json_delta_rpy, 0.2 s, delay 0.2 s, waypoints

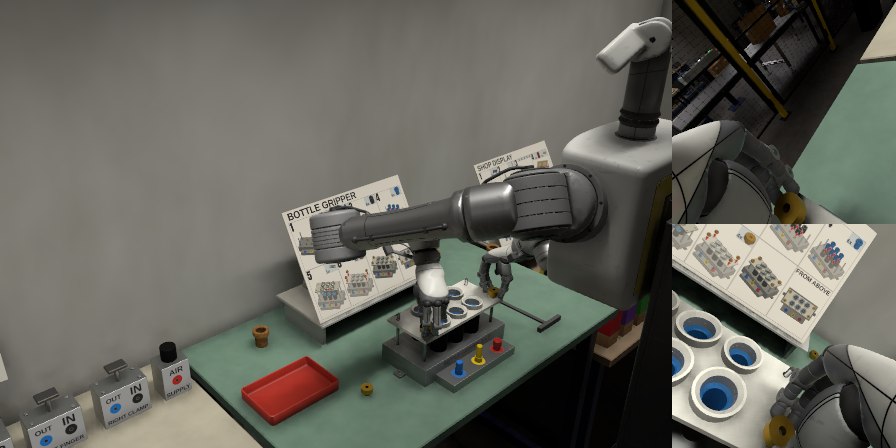R 397 -136 149, 0 1 -100, 99 -12 0, 24, tips 15 30 135, 26 71 135, 6 70 136, -11 47 60. L 400 124 150, -1 -1 -100, 87 -50 0, 25, tips 15 -29 134, 27 -70 136, 7 -70 136, -11 -46 60. Base. Camera -432 1122 1016, 69 -59 -42, -66 -75 -1

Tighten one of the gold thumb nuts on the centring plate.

{"right": {"position": {"x": 0.1, "y": 1.6, "z": 0.1}, "rotation": {"roll": -0.1, "pitch": 0.1, "yaw": 18.9}, "grip": 0.30, "thumb": {"thumb_x": -0.1, "thumb_y": -4.4, "thumb_z": -1.0}, "index": {"index_x": -0.1, "index_y": 3.7, "index_z": -0.1}, "middle": {"middle_x": 0.0, "middle_y": 4.2, "middle_z": -0.9}, "ring": {"ring_x": 0.0, "ring_y": 0.1, "ring_z": 0.0}}, "left": {"position": {"x": 0.0, "y": -0.4, "z": 0.2}, "rotation": {"roll": 0.2, "pitch": 0.1, "yaw": 17.6}, "grip": 0.31, "thumb": {"thumb_x": -1.0, "thumb_y": 4.3, "thumb_z": -0.1}, "index": {"index_x": -0.2, "index_y": -3.8, "index_z": -0.4}, "middle": {"middle_x": 0.0, "middle_y": -3.5, "middle_z": -0.2}, "ring": {"ring_x": 0.0, "ring_y": 0.8, "ring_z": 0.7}}, "base": {"forward": -0.2, "left": 0.1, "turn_left": 0.0}}
